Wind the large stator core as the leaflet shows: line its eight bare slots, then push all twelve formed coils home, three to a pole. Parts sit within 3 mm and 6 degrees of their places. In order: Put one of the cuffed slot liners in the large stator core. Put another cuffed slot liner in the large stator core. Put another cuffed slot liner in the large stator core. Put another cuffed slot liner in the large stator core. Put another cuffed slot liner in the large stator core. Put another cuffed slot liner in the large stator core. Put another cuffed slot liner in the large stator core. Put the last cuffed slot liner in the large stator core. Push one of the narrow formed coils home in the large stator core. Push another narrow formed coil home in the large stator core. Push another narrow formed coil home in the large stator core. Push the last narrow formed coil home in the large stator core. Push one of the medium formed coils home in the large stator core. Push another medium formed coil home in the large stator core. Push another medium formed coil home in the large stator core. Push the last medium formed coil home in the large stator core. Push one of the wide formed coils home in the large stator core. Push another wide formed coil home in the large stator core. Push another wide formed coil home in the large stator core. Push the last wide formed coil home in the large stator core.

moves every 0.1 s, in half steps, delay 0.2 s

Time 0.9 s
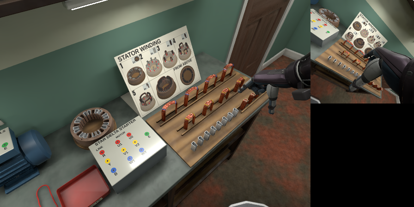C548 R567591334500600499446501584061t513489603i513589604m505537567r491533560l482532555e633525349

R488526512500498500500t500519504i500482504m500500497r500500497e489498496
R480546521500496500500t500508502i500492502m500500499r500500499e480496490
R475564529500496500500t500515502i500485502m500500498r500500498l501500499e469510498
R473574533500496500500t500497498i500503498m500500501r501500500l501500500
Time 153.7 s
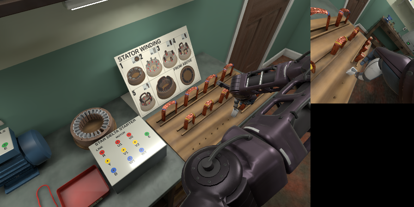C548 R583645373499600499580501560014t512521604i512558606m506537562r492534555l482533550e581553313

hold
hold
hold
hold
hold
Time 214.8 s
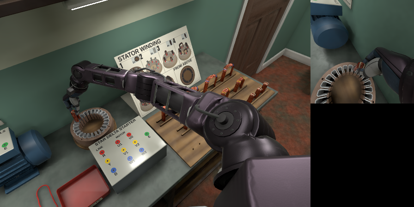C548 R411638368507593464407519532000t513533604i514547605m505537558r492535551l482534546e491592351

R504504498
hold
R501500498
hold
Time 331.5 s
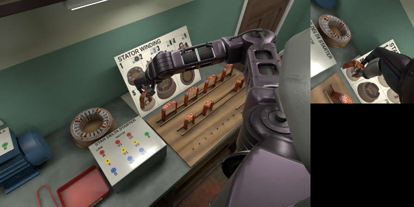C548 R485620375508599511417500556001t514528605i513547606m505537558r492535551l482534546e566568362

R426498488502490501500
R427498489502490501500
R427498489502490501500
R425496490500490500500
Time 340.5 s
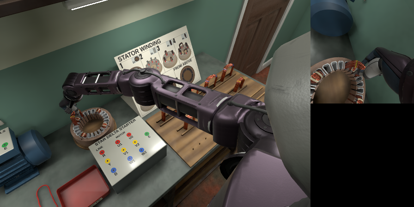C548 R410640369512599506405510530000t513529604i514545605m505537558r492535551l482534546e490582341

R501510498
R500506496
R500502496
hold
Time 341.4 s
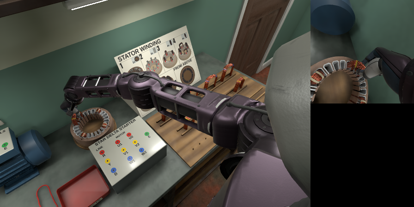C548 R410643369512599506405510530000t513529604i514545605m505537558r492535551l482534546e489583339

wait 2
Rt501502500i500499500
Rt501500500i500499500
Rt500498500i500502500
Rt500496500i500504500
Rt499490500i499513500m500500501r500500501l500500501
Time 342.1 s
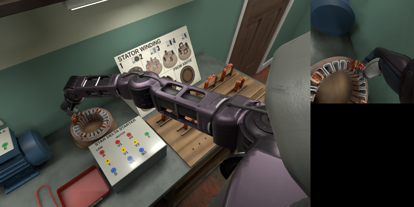C548 R410643369512599506405510530000t514529604i514546606m505537558r492535551l482534546e489583339

Rt499488500i499515499m500500502r500500502
Rt499489499i499513498
Rt500498500i500505500m500500502r500500502l500500501
Rt500502500i500499501m500500503l500500501
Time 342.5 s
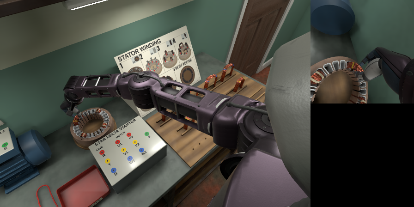C548 R410643369512599506405509530014t513520604i513557605m505536558r492535552l482534547e489583339

Rr500500502l500500501
Rl500500501
Rt500501500l500500501
Rt500501500r500499501l501499502
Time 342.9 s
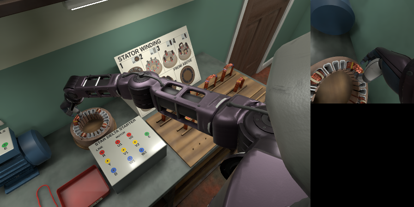C548 R410643369512599506405509530018t513518604i513561605m505536562r492535554l482534548e489583339

hold
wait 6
R502492497
R501486494i500499500
R501486494t500505499i500494499
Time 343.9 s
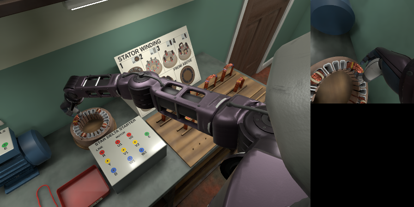C548 R410643369512599506405510530017t513519604i513560606m505536562r492534556l483533550e489583339

R501490494t500503500i500497500
Rt500505499i500495499
Rt500500501i500501500
Rt500503500i500495499
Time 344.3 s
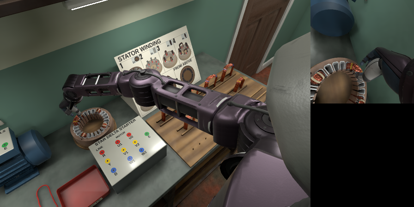C548 R410641368512599506405509530012t513522604i513556605m505536562r492534556l483533550e490582341

Rt500502501i500497501
Rt500504500
Rt500504500i500497500
Rt500505500i501494500
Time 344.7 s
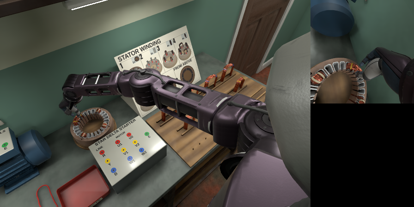C548 R410640368512599506405509530008t513524604i513553605m505536562r492534556l483533550e490582341

Ri500495500
Rt499504500
Rt500505498i501494498
Rt500502500i500499500
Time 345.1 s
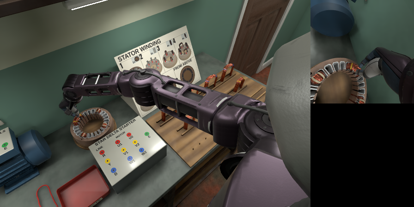C548 R410640368512599506405510530000t513529605i513548606m505536562r492534556l483533550e490582341

hold
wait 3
R502500497
R502504497
R502508497
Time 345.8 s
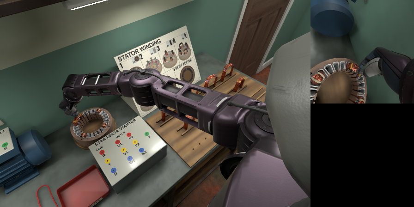C548 R410640368512599506405509530000t513532605i513547606m505536562r492534556l483533550e490582341

R501508498
R502510497
R502514497i500501500
R501500498500500500500
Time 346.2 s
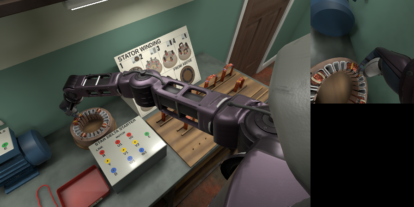C548 R410641368511599506405509530000t513532605i514546606m505536562r492534556l483533550e490583340

Ri500502500
hold
hold
hold
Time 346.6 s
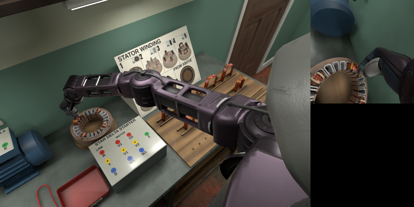C548 R410642368511599506405509530000t513532605i514547605m505536562r492534556l483533550e490583341

hold
R502476497
R504454498501502498500t500498500i500502500
R528448500503504499500
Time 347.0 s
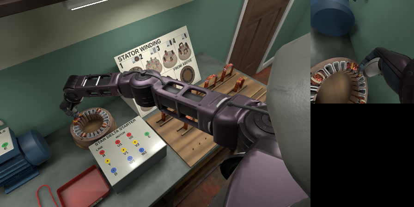C548 R410641368511599506405509530000t513532605i514548605m505536562r492534556l483533550e490583341

R556454501503504502500t500494500i499505500
R580468504505506503500
R590476505506508501500t500494500i499505500
R593484505506508501500t500495500i500505500
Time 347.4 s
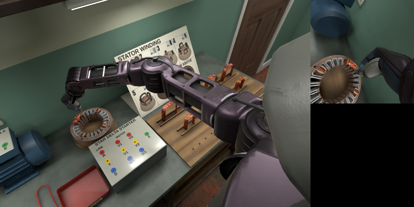C548 R415632368511599508406508532001t513529605i514550605m505537562r492534556l483533550e498578349

R596486504506508501500t500495500i500505500e594484542
R597486505505508503500t500495500i500506500
R598484508505510503500t500495500i500505500
R597486509506510501500t500496500i500504500
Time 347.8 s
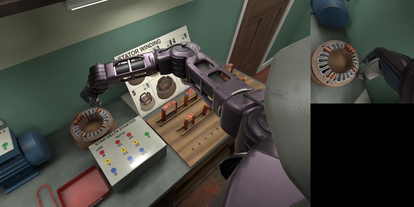C548 R437628370509599513408503539012t513522605i513556605m505537562r492534556l483533550e518574360

R597492514505510499500t500497500
R595498520504510498500
R593502523502510497500e583488501
R593502523502510497500
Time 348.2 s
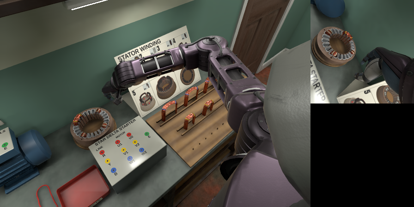C548 R455626373508598516411500545018t513518605i513561605m505537562r492534556l483533550e538573365

R594502522504510498500
R594504522504510498500
R594502522505510496500
R593500523503510495500
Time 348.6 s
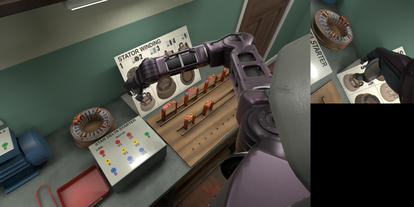C548 R477626379511598518415500552019t512517605i513561605m505537562r492534556l483533550e556571364

R591498524502510497500
R589496526504510498500
R592496525504510498500
R592498525505510496500
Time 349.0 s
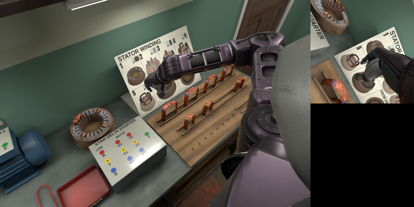C548 R497626384514597520419500558019t512517605i513561605m505537562r492534556l483533550e573569359

R589500526505510496500
R588502528503510495500
R589502530504510493500e553490459
R589504530506510494500
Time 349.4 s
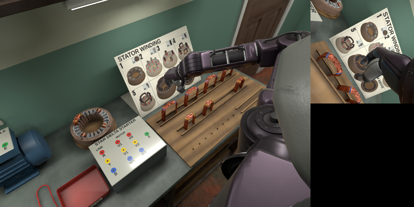C548 R517626390518596522423500564019t512517605i513561605m505537562r492534556l483533550e588565351

R589504530506510494500
R588502528506508494500
R590500529506508494500e534488462
R587500529506510494500
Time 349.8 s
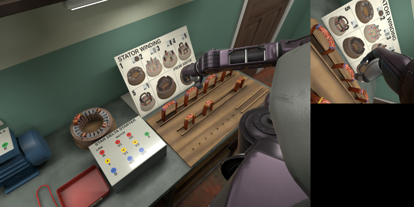C548 R537627396524594524428501569019t512517605i513561605m505537562r492534556l483533550e598563343

R586502531505510496500
R586502531506510494500
R586500531506510494500
R587506529505508496500e513492482
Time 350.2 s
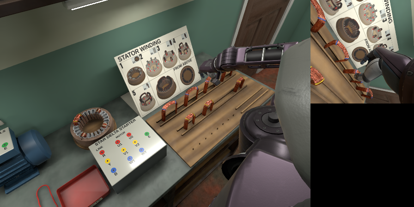C548 R556627403528593525432500574019t512517605i513561605m505537562r492534556l483533550e605560335

R586512528502506497500
R586516528502504497500
R587518527502504497500
R587518527502504497500
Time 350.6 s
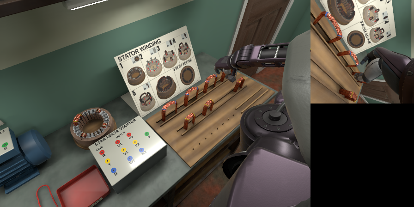C548 R573628409532591526436500577019t512517605i513561605m505537562r492534556l483533550e607557331

R586518528501504498500
R579518529503504499500
R568522522504504498500
R539528512
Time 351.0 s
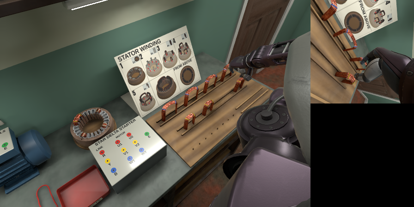C548 R594633415534590526439501579019t512517605i513561605m505537562r492534556l483533550e604552334

R512532503
R498522499
hold
hold
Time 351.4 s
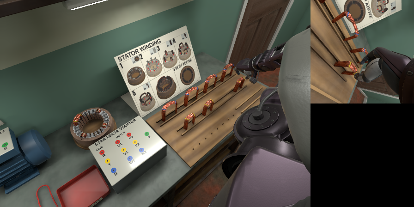C548 R602639418535590527439500580019t512517605i513561605m505537562r492534556l483533550e598552341

hold
hold
hold
R493500496
hold
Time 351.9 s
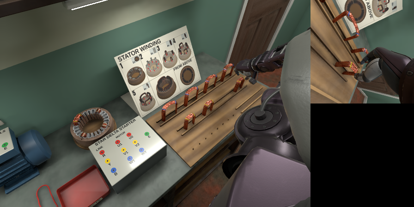C548 R601639418535590527439500580019t512517605i513561605m505537562r492534556l483533550e599553341

hold
R495500497
hold
hold
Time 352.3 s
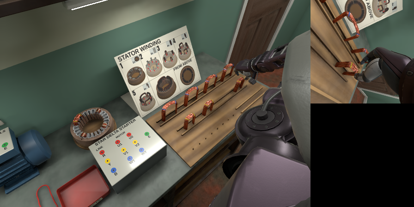C548 R601639418535590527439500580019t512517605i513561605m505537562r492534556l483533550e600554340

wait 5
R503504507
R509510512
R507518509
R502522504500502500500
